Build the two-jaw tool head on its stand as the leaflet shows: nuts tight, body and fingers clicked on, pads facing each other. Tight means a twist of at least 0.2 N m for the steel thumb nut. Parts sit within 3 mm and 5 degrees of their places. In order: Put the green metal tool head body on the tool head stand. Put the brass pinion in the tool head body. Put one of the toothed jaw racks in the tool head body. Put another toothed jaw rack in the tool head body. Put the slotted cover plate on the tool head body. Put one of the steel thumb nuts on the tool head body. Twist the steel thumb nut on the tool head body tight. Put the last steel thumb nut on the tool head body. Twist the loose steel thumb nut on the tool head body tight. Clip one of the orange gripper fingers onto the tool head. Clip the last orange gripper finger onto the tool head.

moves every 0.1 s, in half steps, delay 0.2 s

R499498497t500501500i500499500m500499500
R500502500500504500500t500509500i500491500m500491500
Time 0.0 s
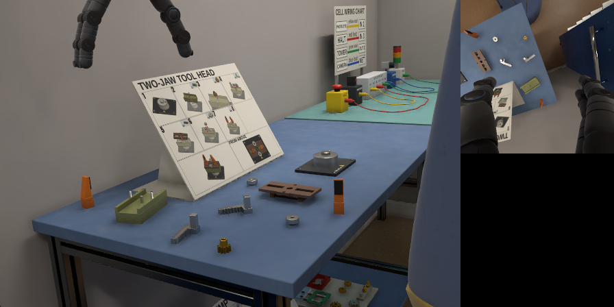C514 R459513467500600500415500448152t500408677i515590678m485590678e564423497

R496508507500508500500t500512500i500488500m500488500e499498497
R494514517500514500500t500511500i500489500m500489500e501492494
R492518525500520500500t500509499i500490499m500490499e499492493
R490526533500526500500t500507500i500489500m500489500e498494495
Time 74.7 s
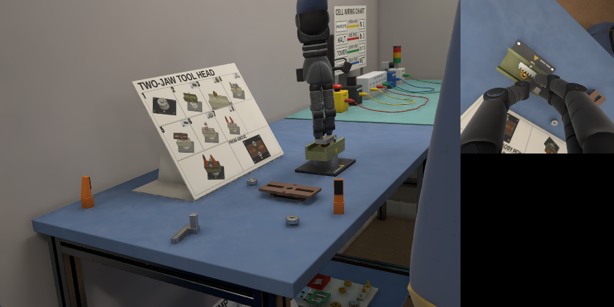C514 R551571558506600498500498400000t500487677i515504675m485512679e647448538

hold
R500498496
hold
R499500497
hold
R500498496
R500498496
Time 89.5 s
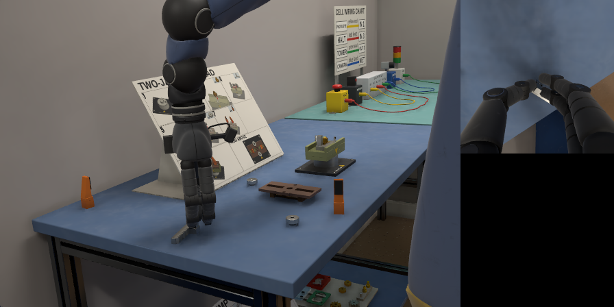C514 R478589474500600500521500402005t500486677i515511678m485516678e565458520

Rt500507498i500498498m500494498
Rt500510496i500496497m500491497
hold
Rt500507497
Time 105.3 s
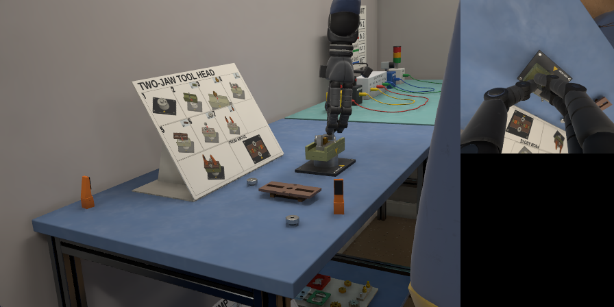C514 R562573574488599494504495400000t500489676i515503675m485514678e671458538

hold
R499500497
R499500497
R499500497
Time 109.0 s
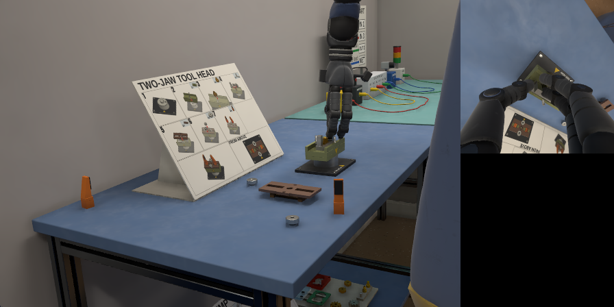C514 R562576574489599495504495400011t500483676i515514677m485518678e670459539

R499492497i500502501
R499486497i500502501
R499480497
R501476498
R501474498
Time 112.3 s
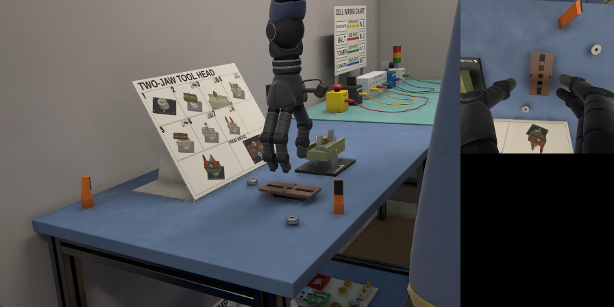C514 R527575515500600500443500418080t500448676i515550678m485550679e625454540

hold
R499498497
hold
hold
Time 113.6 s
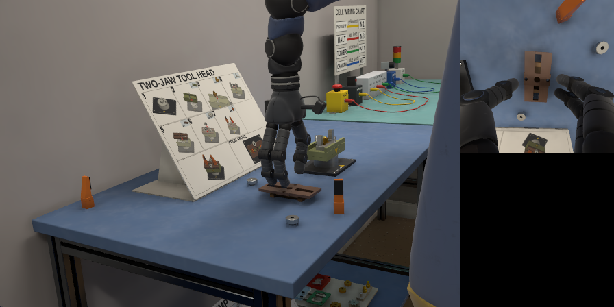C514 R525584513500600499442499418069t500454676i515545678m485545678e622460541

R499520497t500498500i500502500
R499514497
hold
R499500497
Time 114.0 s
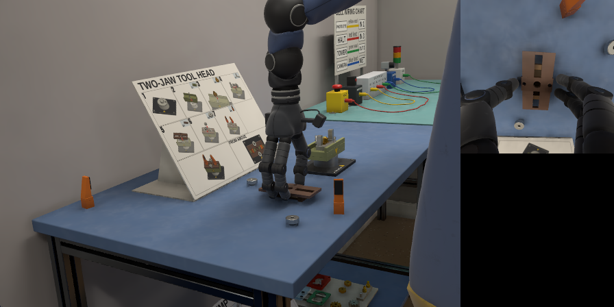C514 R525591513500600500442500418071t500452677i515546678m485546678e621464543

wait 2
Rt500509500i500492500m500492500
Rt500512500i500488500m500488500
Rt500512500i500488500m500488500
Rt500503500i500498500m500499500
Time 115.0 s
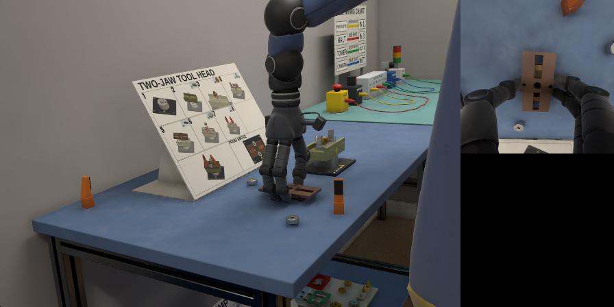C514 R525592513500600500442500418059t500459677i515541678m485541678e621464543

Rt500510498i500491499m500491499
hold
hold
R499494497
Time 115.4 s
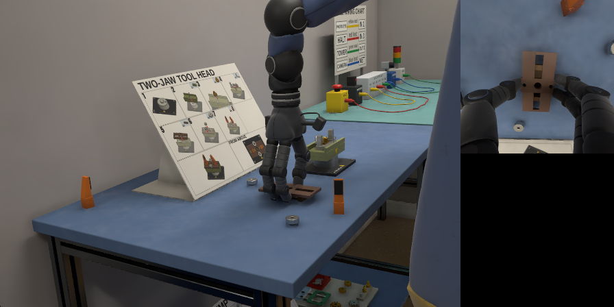C514 R525592513500600500442500418057t500460676i515540678m485540678e621464543

R499492497
R499488497
R499486497
R499486497
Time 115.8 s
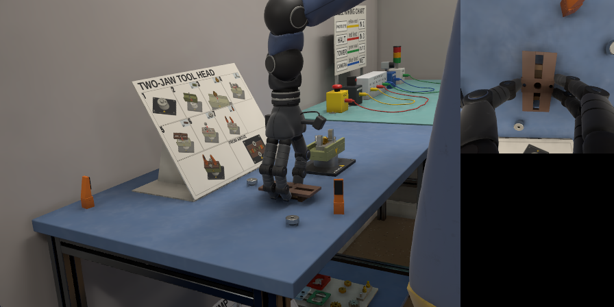C514 R525591513500600500442500418057t500460676i515540678m485540678e621464543

R499486497
R499484497
R501486498
R501490498
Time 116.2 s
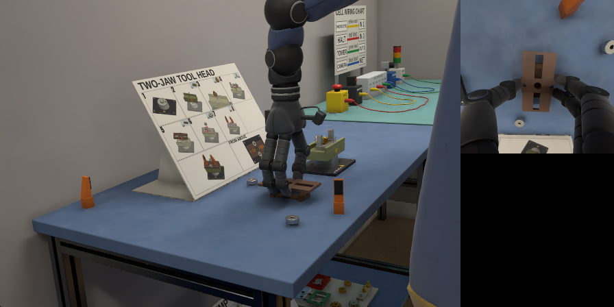C514 R525588513500600500442499418057t500460676i515540678m485540678e621463542

R499492497
hold
R499496497
hold
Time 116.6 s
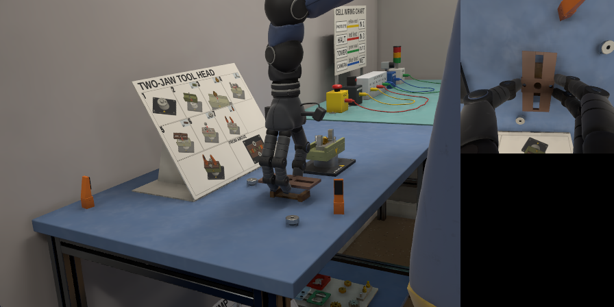C514 R525587513500600500442499418057t500460676i515540678m485540678e622462542

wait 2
R501484498500496500500
R504470502500490500500e510480494
R506454505500486500500e516468490
R507444508501482498500
R511434510501480498500
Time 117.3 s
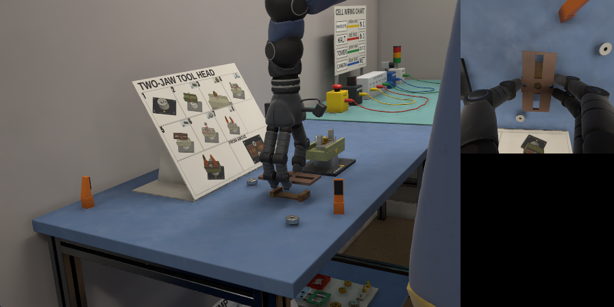C514 R525584514500600499445499416057t500460676i515540678m485540678e623459541

R512436513500478500500
R513452518500474500500
R516472526500470500500
R517486533500468500500e524490497
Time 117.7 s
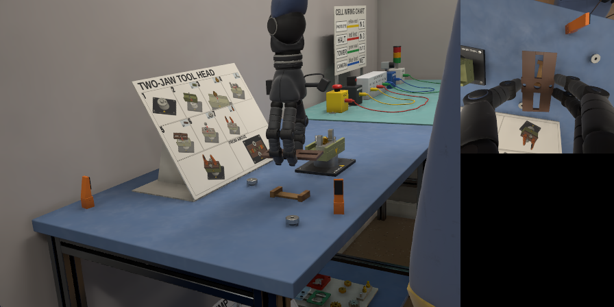C514 R527573516500600500456500410057t500460676i515540678m485540678e628451539

R518492534500468500500e524490497
R518492534501468498500
R518490534501468498500
R518492534500468500500
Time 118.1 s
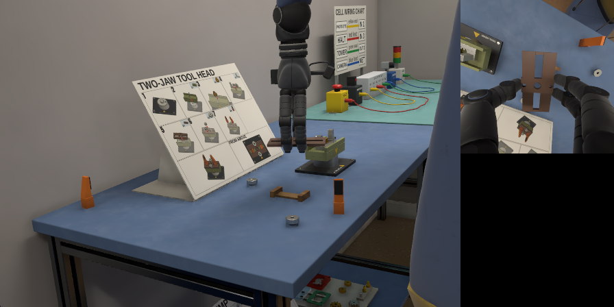C514 R531568524500600499481499402057t500460676i515540678m485540678e634448538

R518494531500468500500
R519494532500468500500
R518492534500468500500
R518490534502468501500
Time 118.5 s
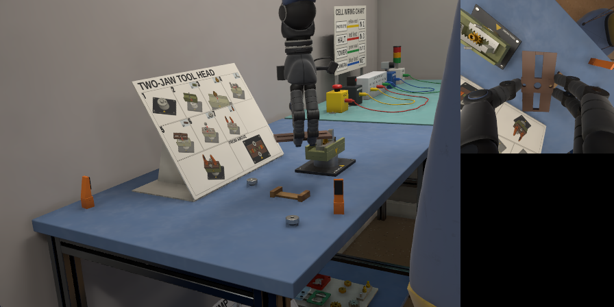C514 R536567531500600499505499400057t500460676i515540678m485540678e639447538

R519490532503468499500e516492495
R519492532501468498500e512490495
R519492532500468500500e515494497
R518492534500468500500
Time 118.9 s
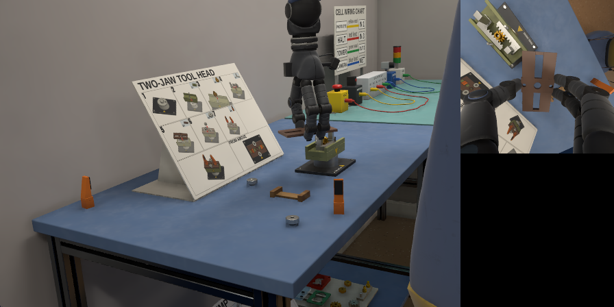C514 R540565539500600499529499404057t500460676i515540678m485540678e644446537

R520492535500468500500
R518490534500468500500
R520492531501468498500
R519492532503468499500
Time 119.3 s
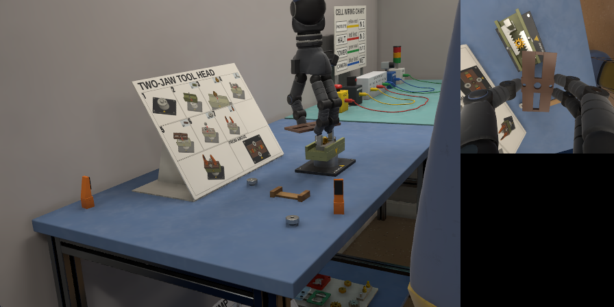C514 R544564547500600499552499414057t500460676i515540678m485540678e647444536

R520492535502468501500
R523498539500470500500e513498497
R526506542500472500500e507502499
R523516539501476498500e506510505
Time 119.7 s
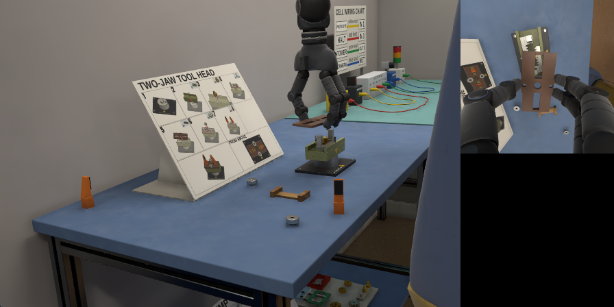C514 R549563555501600499571499430057t500460676i515540678m485540678e650443535

R519526532501482498500e504518509
R512528520e503518508
R506522505502498501500e503518508
R501510498e502512505
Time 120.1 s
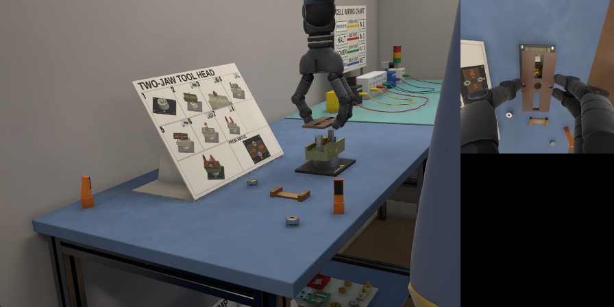C514 R554567564502600498583498444057t500460676i515540678m485540678e651444536

hold
hold
hold
hold
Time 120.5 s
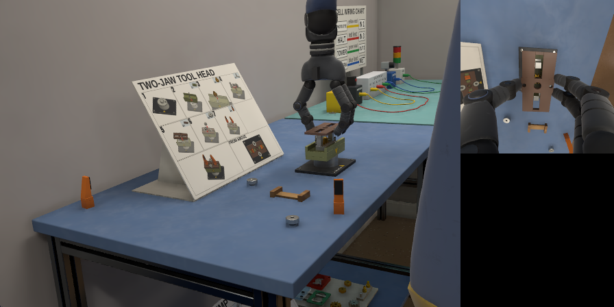C514 R554571565501600499583498445057t500460676i515540678m485540678e652446536

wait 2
R499498497
R499500497
R499502497
R499502497
R499502497
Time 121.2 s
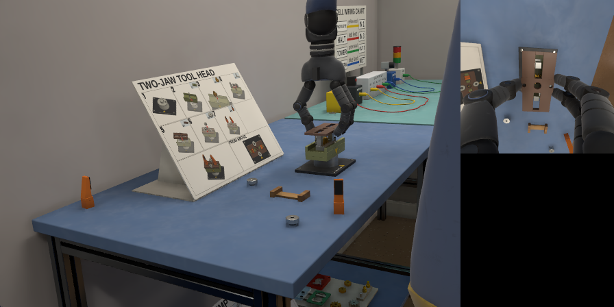C514 R554571565501600499583499444057t500460676i515540678m485540678e652446536

R499504497
R499504497
R499504497
R499502497
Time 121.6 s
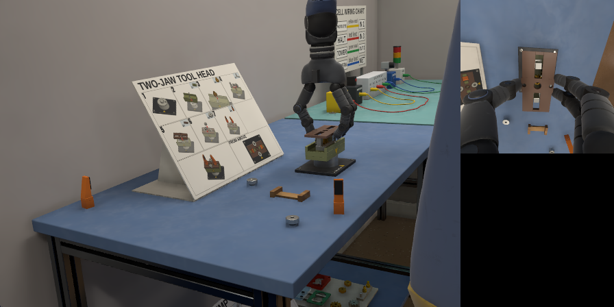C514 R554573565501600499583498444057t500460676i515540678m485540678e652447537

R499500497
R499500497
hold
R499498497
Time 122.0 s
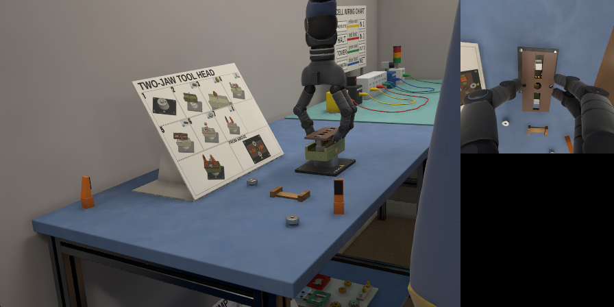C514 R554574565501600499583499444057t500460676i515540678m485540678e652447537

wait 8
R500498496
hold
R499500497
R499502497
R499502497
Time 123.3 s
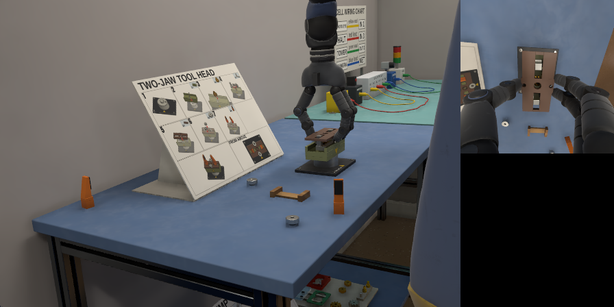C514 R554574565501600499583499444057t500460676i515540678m485540678e652448537

R499502497
R499502497e501518507
R500502496e503526511
R500502496e505528512
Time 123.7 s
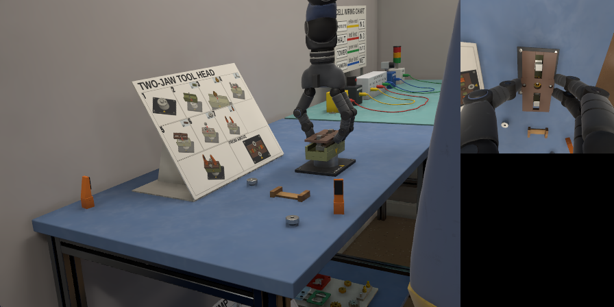C514 R554576565501600499583499444057t500460676i515540678m485540678e651448538

R499502497e504524509
R499502497
R499504497
R499502497
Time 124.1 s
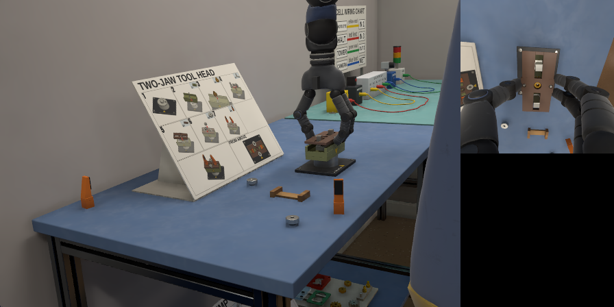C514 R554577565501600499583499445057t500460676i515540678m485540678e653453539

R499502497
R499502497
R499502497
R499502497
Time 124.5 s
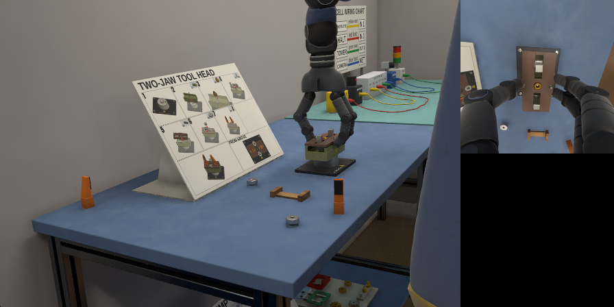C514 R554578565501600499583499444057t500460676i515540678m485540678e653454540

hold
R499496497
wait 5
Rt500508499i500493498m500492498
Rt500503499i500497499m500497499
Rt500499500i500501500m500501500
Rt500498500i500502500m500502500
Rt500497500i500503500m500503500
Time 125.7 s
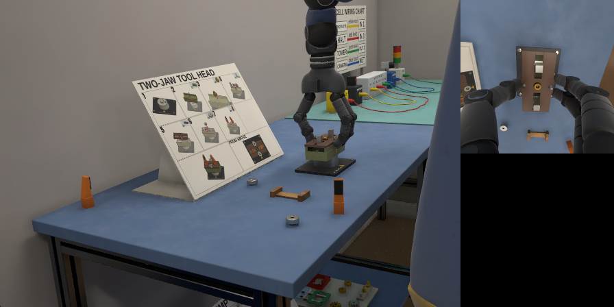C514 R554579565501600499583499444059t500459676i515540678m485540678e652454540

Rt500496500i500504500m500504500
Rt500495500i500504500m500505500
Rm500503500
Rt500498500
hold
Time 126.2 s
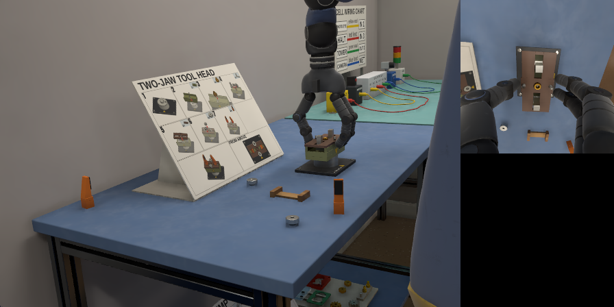C514 R554579565501600499583499444067t500455677i515544678m485544678e652454540

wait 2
R499490497
R499482497
R499472497
R499466497
R499462497
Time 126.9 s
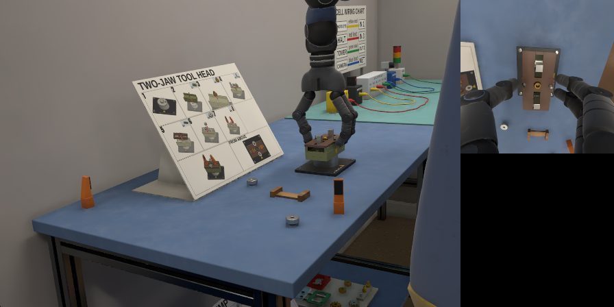C514 R554577565501600499583499444070t500453677i515545678m485545678e653453539

R499464497
R499470497
R499478497
R499488497
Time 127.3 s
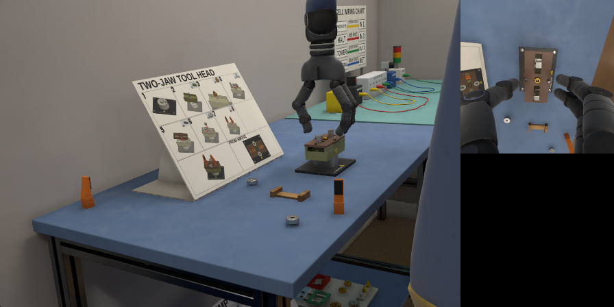C514 R554571565501600499583499444070t500453677i515545678m485545678e654450538

hold
hold
R495494493500494500500t500504500i500496500m500496500
R489490490502486501500t500512500i500488500m500488500
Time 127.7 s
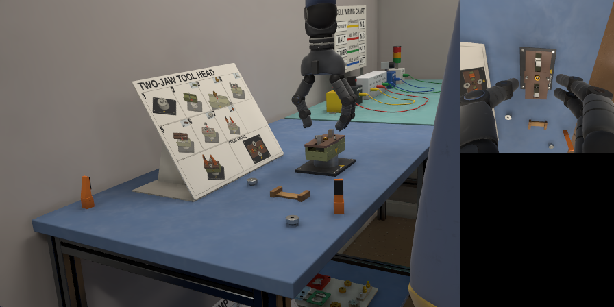C514 R554567565501600499583499444070t500453677i515545678m485545678e654449538

R482488486502480501500t500512500
R477488484502474501500t500512500i500488500m500488500e484488496
R470490480501468503500t500501500i500499500m500499500e477488497
R469494477499464502500t500505499i500496499m500497499
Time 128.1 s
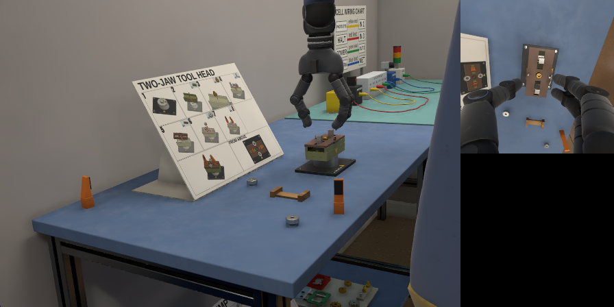C514 R552566564501600500588499452053t500462677i515537678m485537678e653448537

R467500476500464500500t500505500i500495500m500495500
R467504476500464500500t500505500i500495500m500495500
R464504477500464500500t500503500i500496500
R463502476500464500500t500502500
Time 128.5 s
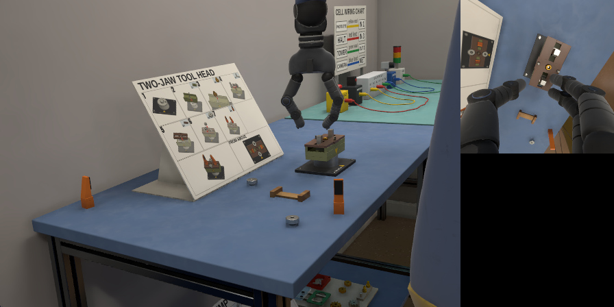C514 R547566560500600500596500473044t500467676i515533678m485533678e647445536

R464502477500464500500t500506498i500496499m500496499
R465504476502464501500t500501500i500499500m500499500e468494497
R467504476502464501500t500499500e468494497
R464502477499464502500t500497501e465496498
